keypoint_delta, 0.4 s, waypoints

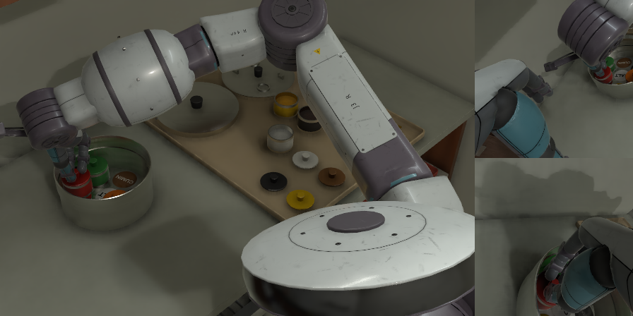R -330 961 1052, 0 100 0, 9 0 100, 6, tips 21 46 153, 30 72 154, 6 71 154. L -421 784 823, 0 100 0, 25 0 -97, 119, tips 21 14 152, 30 -130 154, 6 -130 154. Base. Camera 1047, 0 66 75, 100 0 0

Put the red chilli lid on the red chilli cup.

R498514499500501506499501495t499510497i499495499m500495498 L500500500 B500500500
